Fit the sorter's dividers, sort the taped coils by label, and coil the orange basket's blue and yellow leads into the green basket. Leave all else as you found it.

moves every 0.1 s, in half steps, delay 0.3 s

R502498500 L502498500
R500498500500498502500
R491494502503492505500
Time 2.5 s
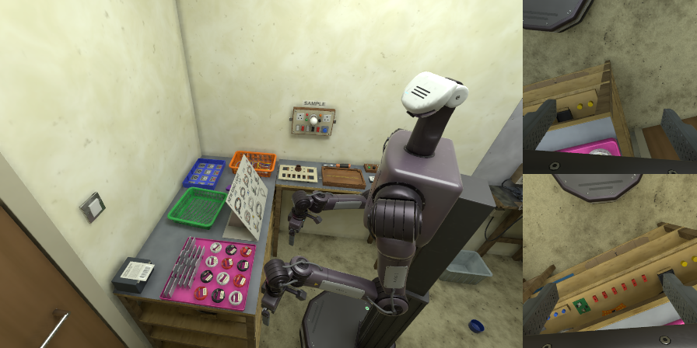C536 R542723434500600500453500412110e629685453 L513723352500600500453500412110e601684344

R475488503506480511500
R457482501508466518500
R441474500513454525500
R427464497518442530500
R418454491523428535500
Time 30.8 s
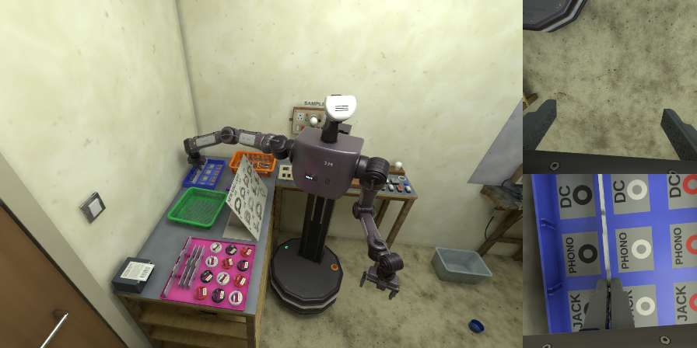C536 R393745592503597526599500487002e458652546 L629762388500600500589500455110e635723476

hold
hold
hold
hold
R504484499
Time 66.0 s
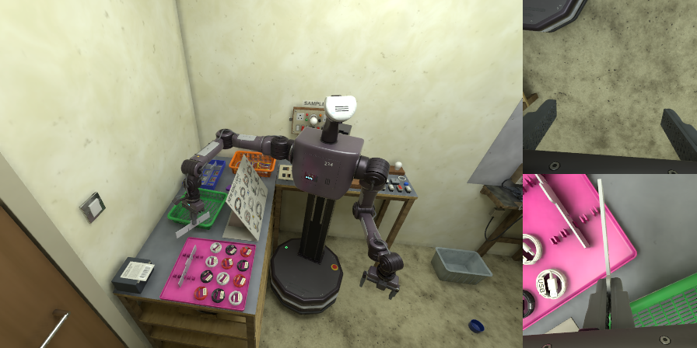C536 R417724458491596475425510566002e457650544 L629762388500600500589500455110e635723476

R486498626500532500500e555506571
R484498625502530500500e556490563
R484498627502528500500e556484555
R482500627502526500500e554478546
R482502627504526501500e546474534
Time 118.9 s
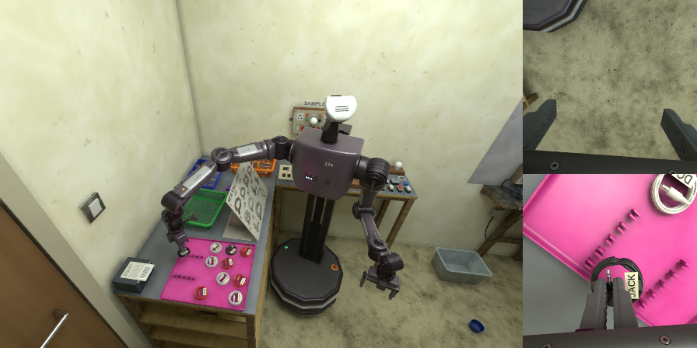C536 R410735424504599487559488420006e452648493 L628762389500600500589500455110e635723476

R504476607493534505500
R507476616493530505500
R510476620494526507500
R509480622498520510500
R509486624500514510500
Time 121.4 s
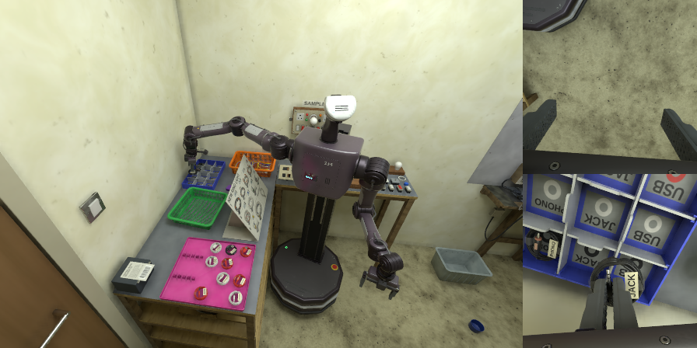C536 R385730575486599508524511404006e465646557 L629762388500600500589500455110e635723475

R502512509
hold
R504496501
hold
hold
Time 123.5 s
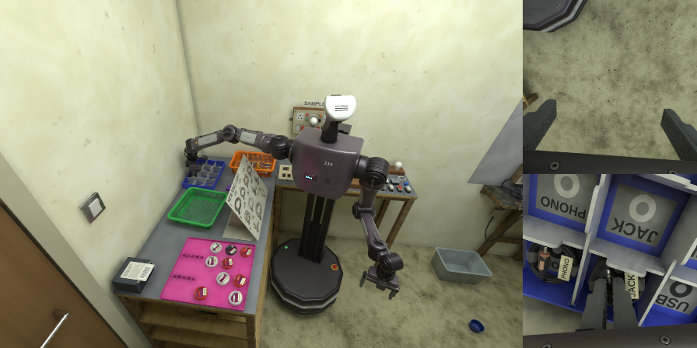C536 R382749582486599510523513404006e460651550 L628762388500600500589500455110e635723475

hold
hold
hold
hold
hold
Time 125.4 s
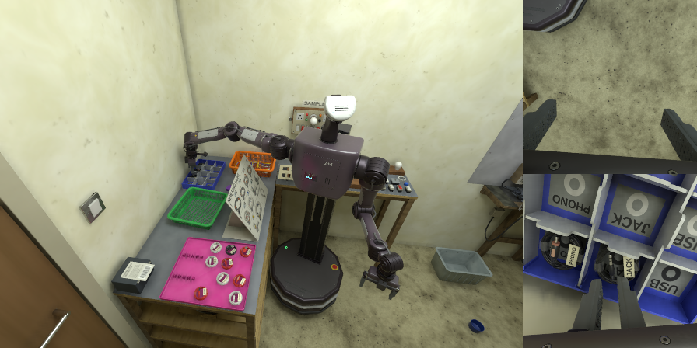C536 R384736579486599509523512403015e463647555 L629762388500600500589500455110e635723476

R543480411487496503500
R547486403485494503500
R551492394485492503500
R553500384485492503500
R552502380485490501500
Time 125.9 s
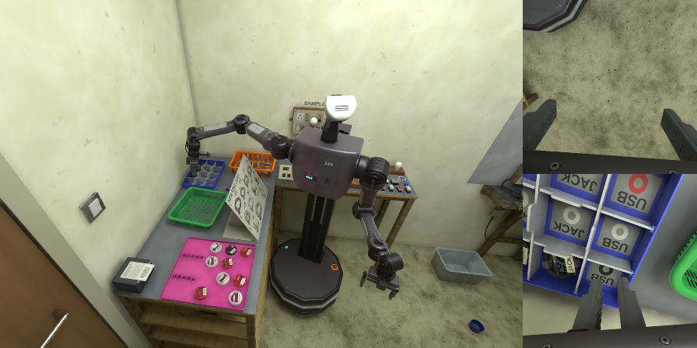C536 R394728556484599499528503404018e476643568 L629762388500600500589500455110e635723476

R548504379486488499500
R542504378488488498500
R538502375488486498500
R532498374490482498500
R530496376491480496500
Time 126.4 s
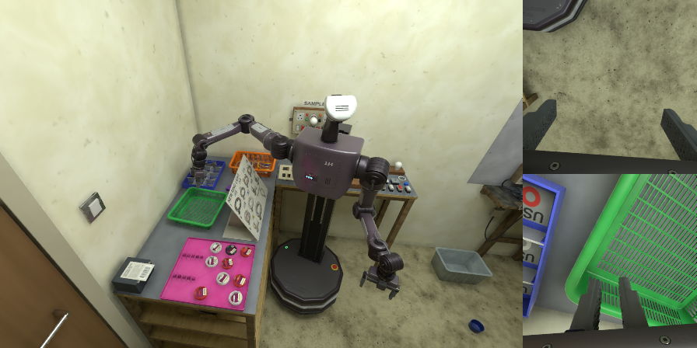C536 R407729519484598484538491408018e478646571 L629762388500600500589500455110e635723475

R527496373493478494500
R522496374495474497500
R518498375496468497500
R514500376496464499500
R512504376500458500500
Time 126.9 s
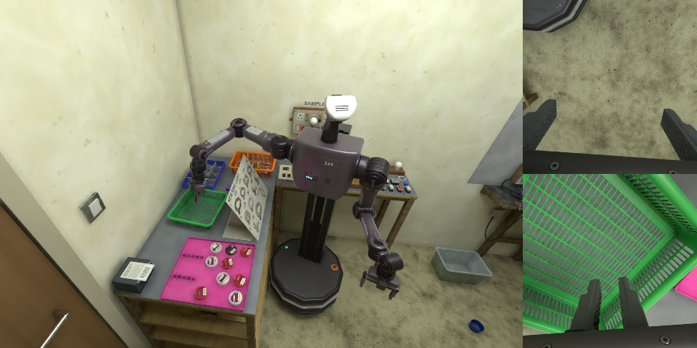C536 R413729486491597476554484418018e466648559 L629762388500600500589500455110e635723476

R512506376502452502500
R515510377503446505500
R521510380507442508500e470508377
R530510386508438510500
R537506391510438512500
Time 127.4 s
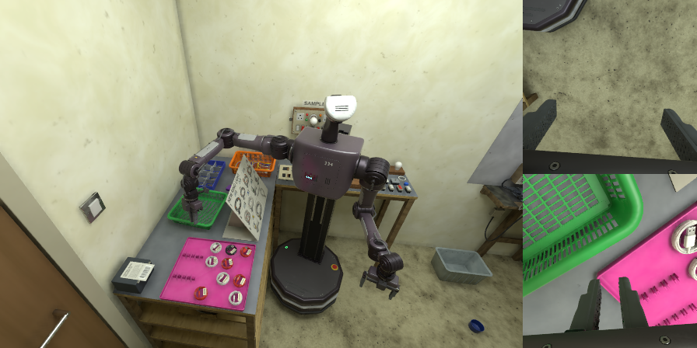C536 R416731451502597475584485448018e452652531 L628762388500600500589500455110e635723476

R561508404516442513500
R579506416518448514500e513474388
R587504436520462510500e522458394 Le498496498
R581504456521476508500e528460406
R554516477513490505500e524478434
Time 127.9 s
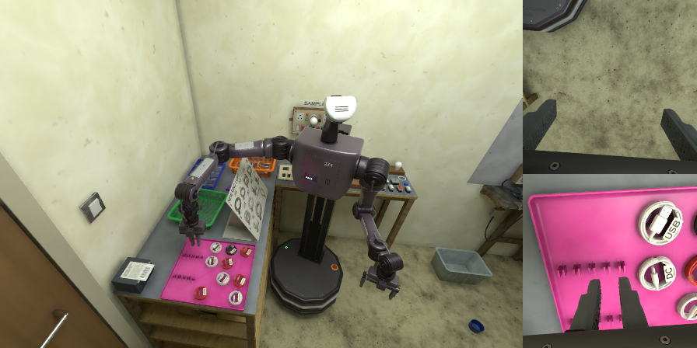C536 R430734422503599490600497501018e451650498 L628762388500600500589500455110e635722476

R524520491504498501500
R506514499
hold
R502500502
hold
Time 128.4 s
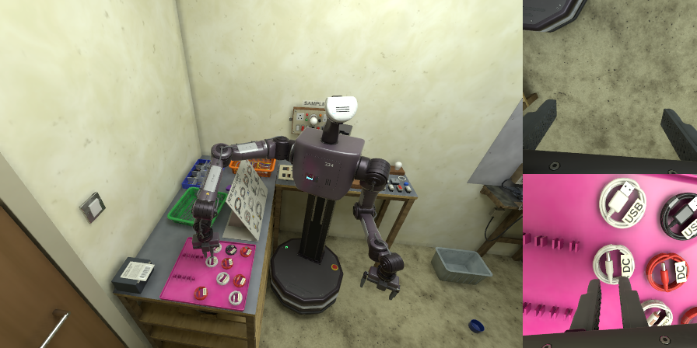C536 R442738415500600500599500512018e455645484 L629762388500600500589500455110e635723476

hold
hold
hold
R501500504
hold
R502498502
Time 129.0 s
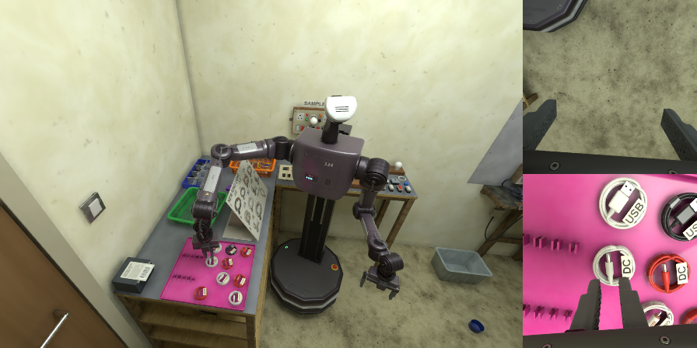C536 R442738415500600500599500512018e455645484 L629762388500600500589500455110e635723476

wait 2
R502508502
R502522502
R502536500
R500542500
R502534502
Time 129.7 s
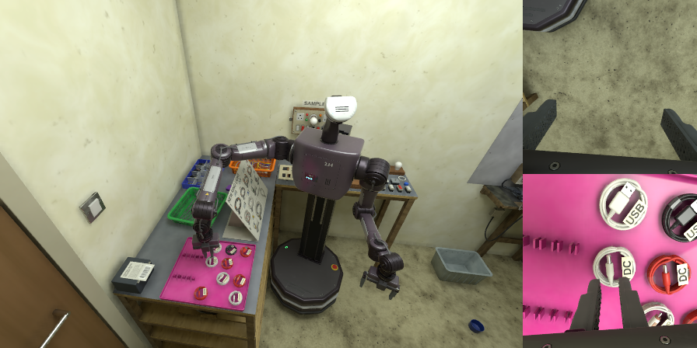C536 R442740416500600500599500512018e455646484 L629762388500600500589500455110e635723476

R502520502
R502508502
hold
hold
R502498500500500500482
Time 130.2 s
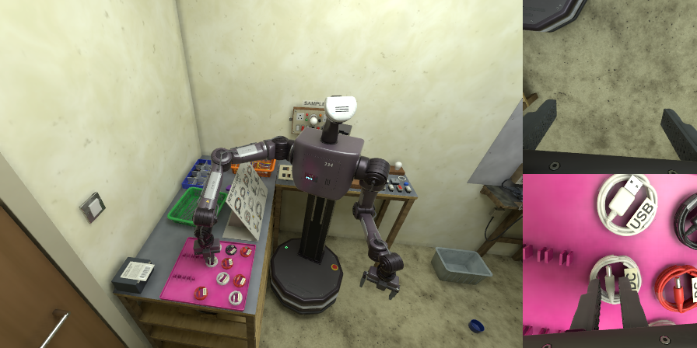C536 R441749416500600500599500512018e455650483 L629762388500600500589500455110e635723476

hold
hold
R502500502
hold
hold
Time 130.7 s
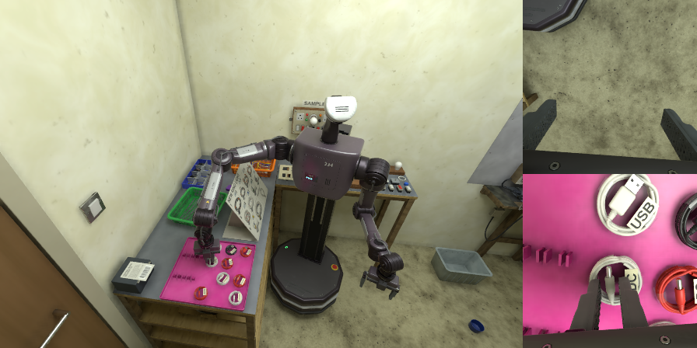C536 R441749416500600500599500512017e455650482 L629762388500600500589500455110e635723476

hold
hold
R502482502
R497464504500502500500
R480444510498508500500
R457432522494518499500
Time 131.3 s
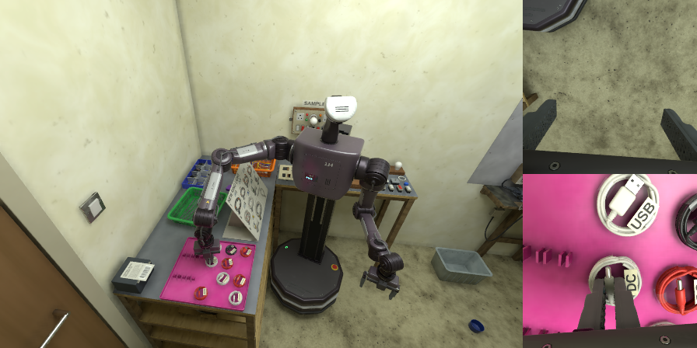C536 R441748416500600500599500512009e455649483 L629762388500600500589500455110e635723476

R433442539491536496500
R417460554487554493500e483492562
R426472572486562491500e482496584
R447476589485564493500
R467474601484564497500
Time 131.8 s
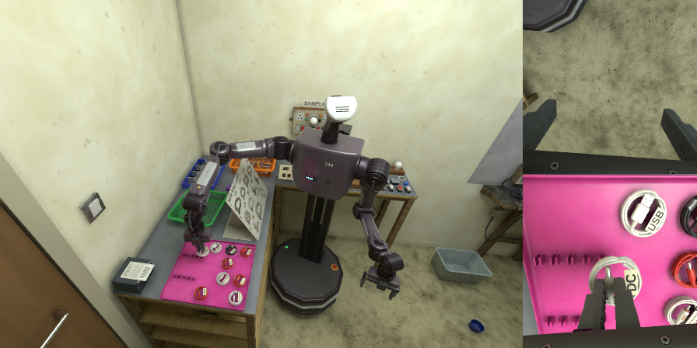C536 R425733426502600491598496479009e451645496 L629762388500600500589500455110e635723476

R479472610486564499500
R487478620488560500500
R490484625487554501500
R492488625491548506500
R494490625494540509500
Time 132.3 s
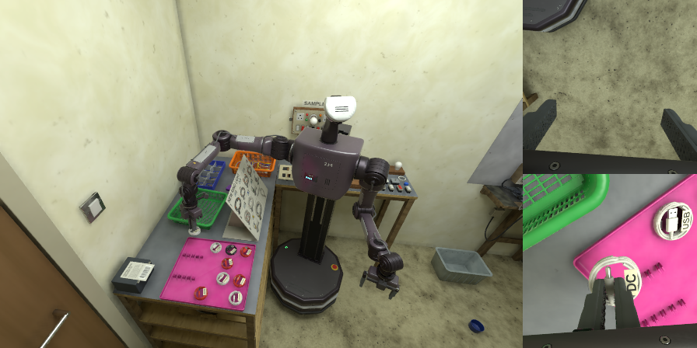C536 R417728453496598479572488432009e452649532 L629762389500600500589500455110e635723476

R492494629496534509500
R487498630498530512500e574528587
R483500629502526511500e572512574
R481500629504522509500e565496559
R475500630504522509500
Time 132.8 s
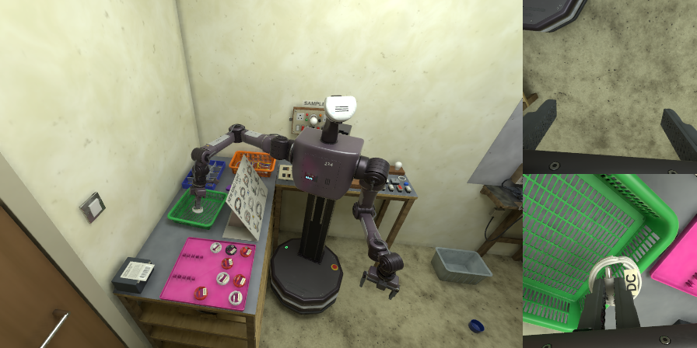C536 R414726488479595477542487410009e471656564 L629762388500600500589500455110e635723476

R473498629505524507500
R473498629507526504500
R471500629510526502500e527496516
R471500629508528500500e524500513
R475500630508532500500
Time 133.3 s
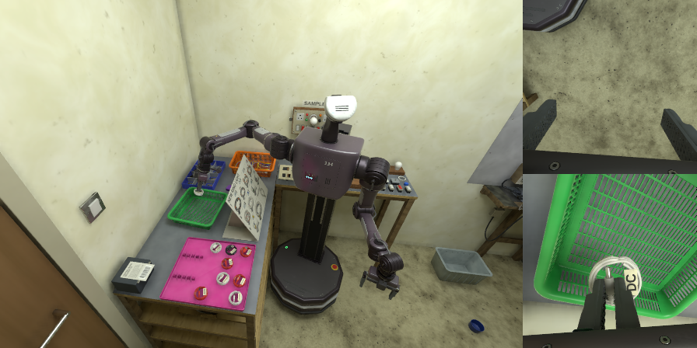C536 R406726528468594489519495402009e487655577 L629762388500600500589500455110e635723476

R479502630507534497500
R485504632505536497500
R491504631502538498500
R499504631500540498500e504500503
R508504630499538496500e498502500 Le502502500
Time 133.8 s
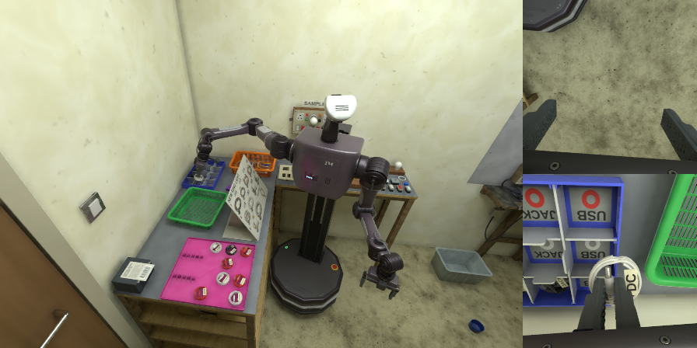C536 R400727561469595503490500400009e492653579 L629762388500600500589500455110e635722476

R516500628497534495500
R527500624497530493500
R530502619497524493500
R523504605497516493500
R513510586499510496500
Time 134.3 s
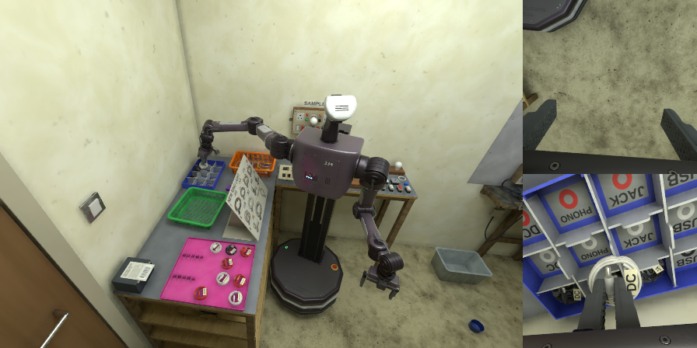C536 R403728597476597510457499410009e491652579 L629762389500600500589500455110e635723475

R505516554500506498500
R501520523
R501512506
hold
hold
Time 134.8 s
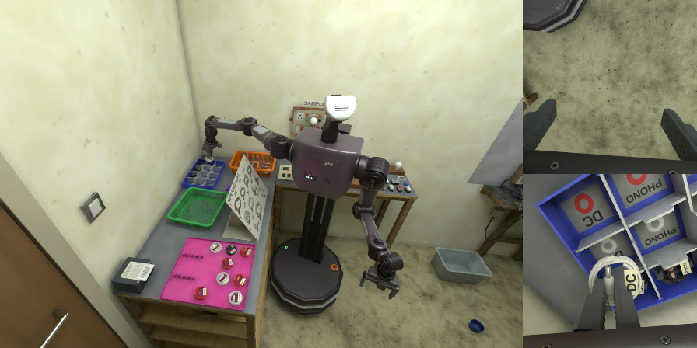C536 R406732617481598511449499414009e483652574 L628762389500600500589500455110e635723475

hold
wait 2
R502500498
R503500496
hold
hold
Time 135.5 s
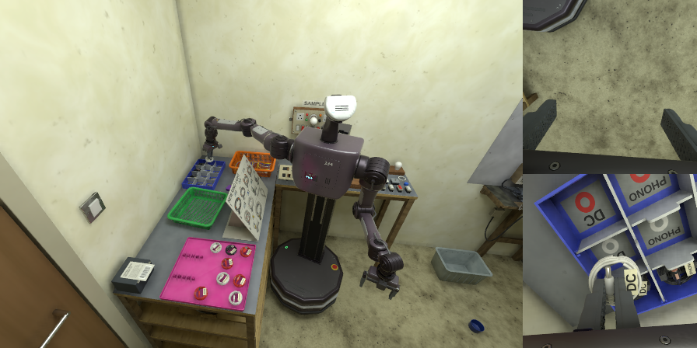C536 R406733617481598511449500414009e483652574 L629762389500600500589500455110e635723475

hold
R502514500
R502532500
R500550500
R500558500
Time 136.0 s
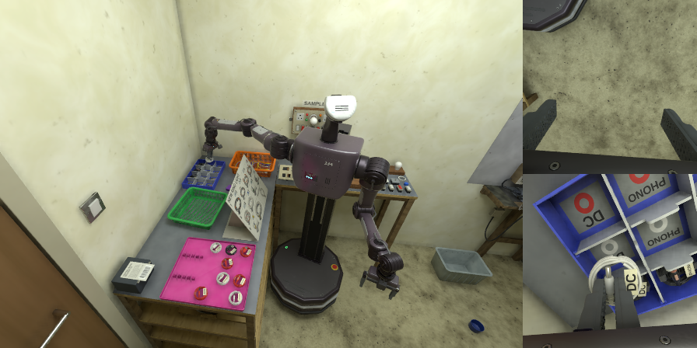C536 R406735617481598511449500414009e482653574 L629762389500600500589500455110e635723475

R502546498
R504528499500500500510
R504510501500500500509
R502500498
R502500498
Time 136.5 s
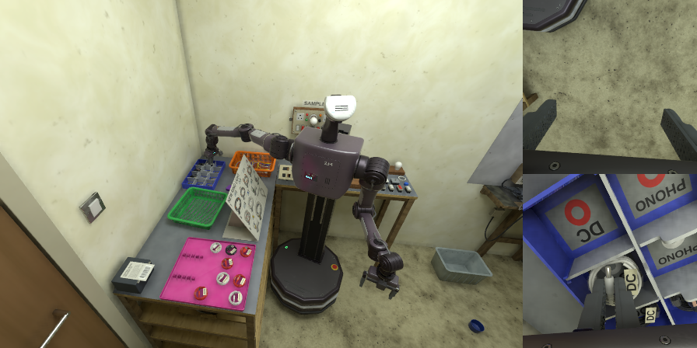C536 R406748617481598511449500414009e479660571 L629762389500600500589500455110e635723475

hold
hold
hold
hold
hold
hold
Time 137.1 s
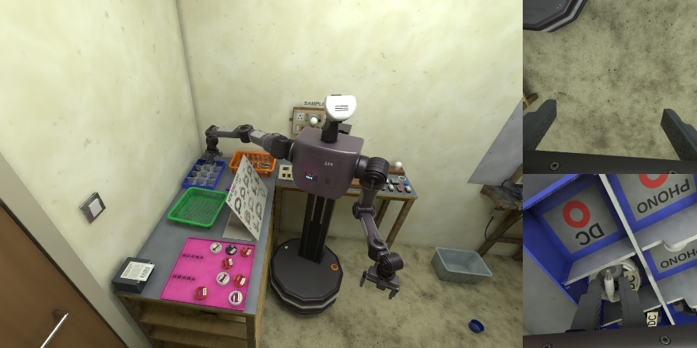C536 R406748617481598511449500414018e479660570 L629762389500600500589500455110e635723475

hold
R504496499
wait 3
R500482500
R501466496
R505446485500498500500
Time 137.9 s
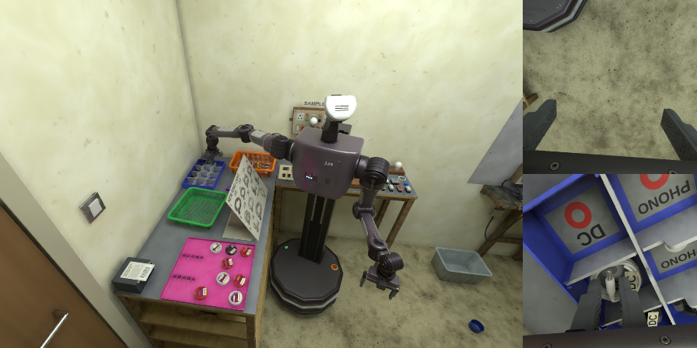C536 R406748617481598511449500414018e479660571 L629762389500600500589500455110e635723475

R507432467500496500500
R504440433498488500500
R498458402498478500500
R494478382498468500500
R494490372498460500500
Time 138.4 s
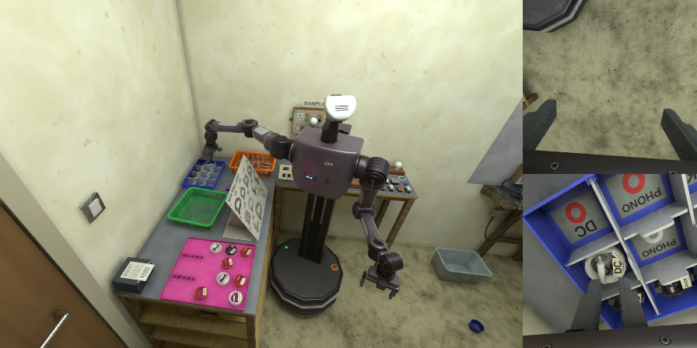C536 R406734609481598510453499412018e487653577 L629762389500600500589500455110e635723475

R497494369498452502500e509476506
R503496370498446502500e504460503
R513496368496442501500
R517496369496440501500
R521494372495438503500
